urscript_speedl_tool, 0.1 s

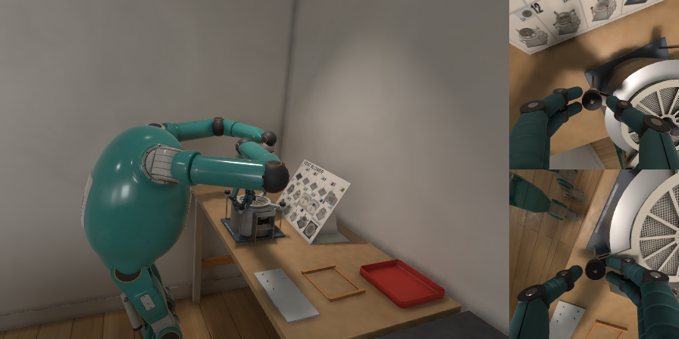R -18 457 1166, 0 100 0, 65 0 76, 31, tips 0 -24 145, 12 24 147, -12 23 147. L 84 457 1405, 1 100 0, -9 0 -100, 31, tips 0 25 146, 12 -23 147, -12 -24 146. Base. Camera 615, 2 25 97, 100 -8 0

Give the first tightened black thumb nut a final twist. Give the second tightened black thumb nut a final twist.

speedl(in_tool([0.000, 0.000, 0.000, 0.00, 0.00, 0.00]), a=5) # right
rq_move(211) # right
set_thumb([0.000, 0.000, 0.000]) # right
set_index([0.000, -0.010, 0.000]) # right
set_middle([0.000, -0.011, 0.000]) # right
speedl(in_tool([0.001, -0.006, 0.009, 0.00, -0.01, -0.03]), a=5) # left
rq_move(211) # left
set_thumb([0.000, -0.010, 0.000]) # left
set_index([0.000, 0.011, 0.000]) # left
set_middle([0.000, 0.000, 0.000]) # left
set_base([0.000, 0.000, 0.00])
